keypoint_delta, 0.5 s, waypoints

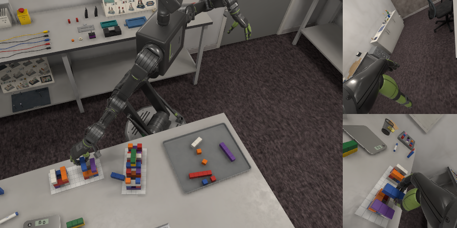R -378 1347 665, 1 100 0, -93 1 -36, 19, tips 15 29 124, 23 63 126, 6 63 125, -10 42 56, -22 42 51. L 471 1102 1419, 0 100 0, -91 0 42, 96, tips 15 12 123, 21 -106 124, 4 -106 125, -13 -107 122, -28 -104 102. Base. Camera 1469, 5 81 59, 100 -6 0

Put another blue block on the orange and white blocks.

R493515501486500495513500506t504530487i498483494m499485493r500500500l501499501 L501500500499500501499500501 B500500500
